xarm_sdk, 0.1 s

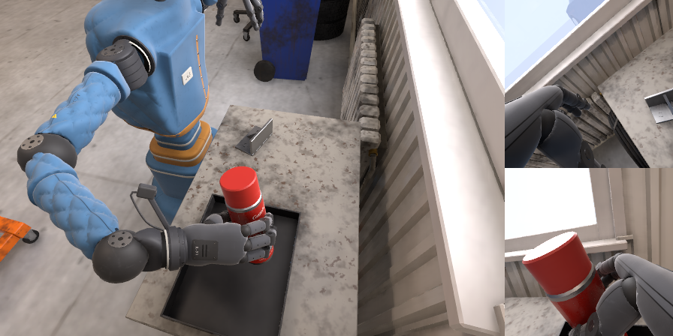R 547 -577 997, 26 74 -62, 96 -15 23, 57, tips 16 7 124, 27 80 125, 6 81 124, -16 80 121. L 365 -27 1109, 0 0 -100, -100 0 0, 96, tips 17 13 122, 29 -106 123, 6 -107 125, -18 -107 121. Camera 627 -788 1439, -19 59 -79, 97 26 -5
right.set_servo_cartesian([546.8, -577.0, 997.0, 159.8, -48.8, 96.8])
right.set_gripper_position(503)
right.move_thumb(16.1, 7.4, 123.7)
right.move_index(26.6, 80.0, 124.6)
right.move_middle(5.6, 81.5, 124.3)
right.move_ring(-15.6, 80.0, 120.7)
left.set_servo_cartesian([364.8, -26.6, 1108.7, 179.9, 0.1, -90.0])
left.set_gripper_position(850)
left.move_thumb(16.9, 12.6, 122.0)
left.move_index(29.1, -106.0, 123.5)
left.move_middle(5.6, -106.9, 124.6)
left.move_ring(-18.0, -107.0, 121.0)

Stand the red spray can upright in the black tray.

right.set_servo_cartesian([539.6, -589.2, 997.1, 163.8, -53.1, 89.3])
right.set_gripper_position(375)
right.move_thumb(21.0, 49.4, 114.6)
right.move_index(24.6, 55.8, 119.6)
right.move_middle(5.6, 68.6, 121.4)
right.move_ring(-15.5, 74.6, 119.9)
left.set_servo_cartesian([364.7, -26.5, 1108.7, 180.0, 0.1, -90.0])
